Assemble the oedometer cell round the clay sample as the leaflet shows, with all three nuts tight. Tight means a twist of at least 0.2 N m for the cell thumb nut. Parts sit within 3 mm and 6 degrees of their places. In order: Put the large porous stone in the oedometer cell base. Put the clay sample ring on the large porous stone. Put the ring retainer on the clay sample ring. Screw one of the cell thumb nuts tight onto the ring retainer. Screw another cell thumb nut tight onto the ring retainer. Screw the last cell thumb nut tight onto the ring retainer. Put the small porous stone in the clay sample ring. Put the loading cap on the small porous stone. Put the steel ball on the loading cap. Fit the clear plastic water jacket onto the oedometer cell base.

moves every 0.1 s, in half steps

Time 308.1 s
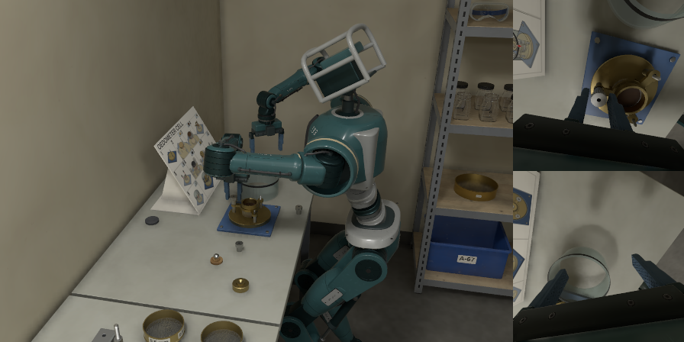C526 R508712723500600500591500541110e565641770 L478725653499600501600501490032e475653579

L500500500501388498500
L500500500501388498500e501494503
L500500500500388500500
L500500500500388500500
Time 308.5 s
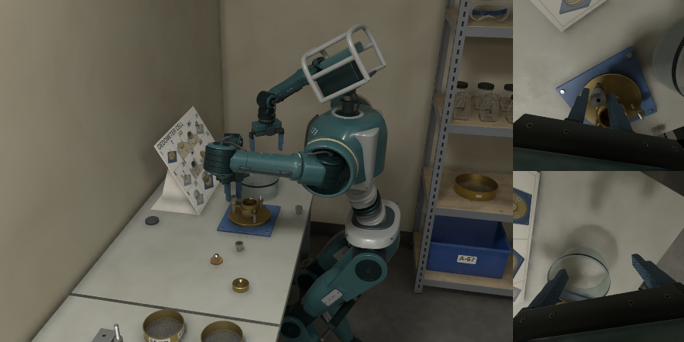C526 R508712723500600500591500541110e565641770 L478725653499600501574500567032e475652580

L501500498500388500500e502490501
L501500498500388500500
L500500500500388500500
L500500500501388498500e501492503
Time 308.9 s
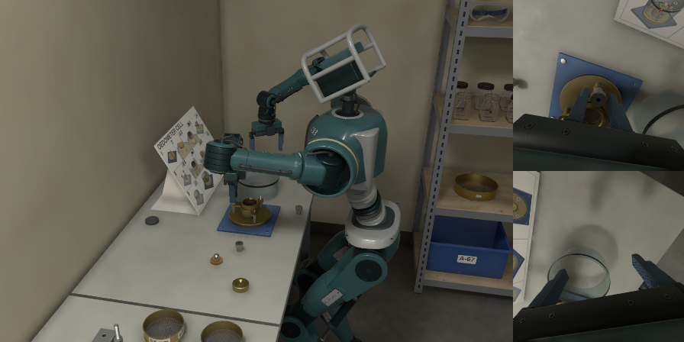C526 R508712723500600500591500541110e565641770 L478725652499600501500499600032e475651580

L500500500501388498500
L500500500500388500500
L500500500500390500500e502490505
L500498500500404500468
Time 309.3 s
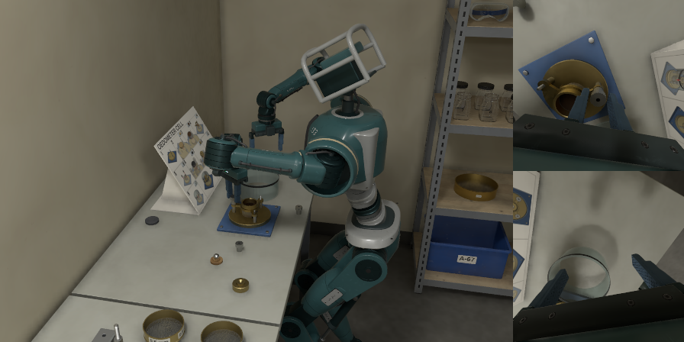C526 R508712723500600500591500541110e565641770 L478725653500600501427499568032e476649581

L500500500502480501500
L500500500500564500500e499504497
L497500501500604500500
L497500501500612500500
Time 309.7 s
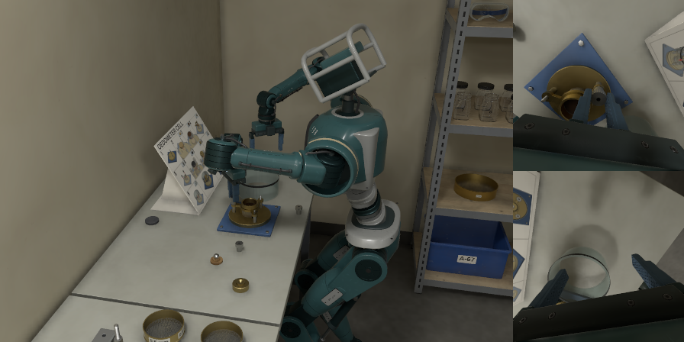C526 R508712723500600500591500541110e565641770 L479725652500600501463499593024e475649580

L497500501502612501500e500504496
L497500501501612503500
L499500502499614502500
L499500502500612500500
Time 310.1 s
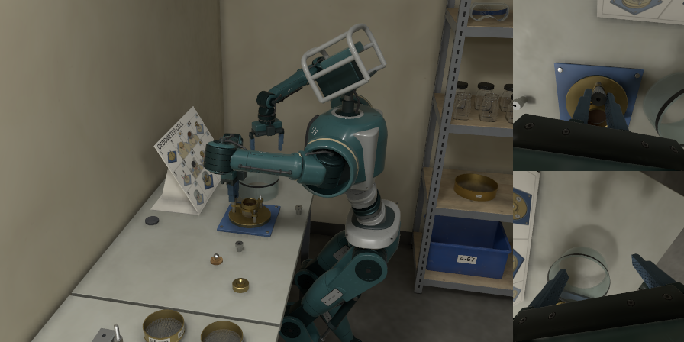C526 R508712723500600500591500541110e565641770 L479725652499600501544500590024e475651580

L499500502500612500500e499506497
L499500502502612501500
L499500502502612501500
L499500502500612500500e499504502
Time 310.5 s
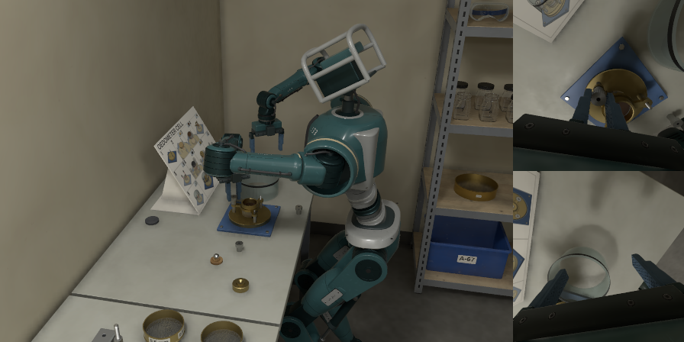C526 R508712723500600500591500541110e565641770 L478725652500600501596500528024e475653579

L499500502500612500500
L499500502502612501500
L499500502502612501500e500504496
L499500502500612500500
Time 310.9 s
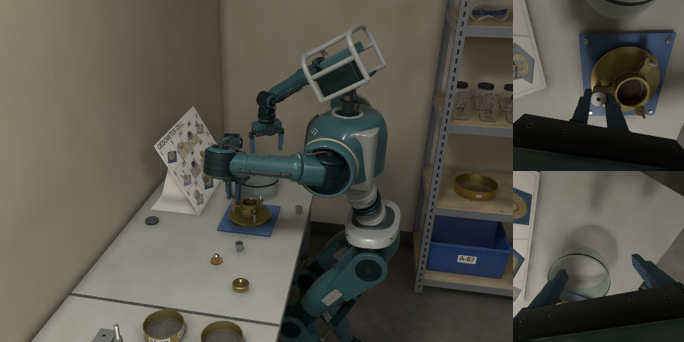C526 R508712723500600500591500541110e565641770 L478725652500600501585501447024e475654579

L499500502499614502500
L499500502502612501500e500504500
L499500502502612501500
L499500502502612501500
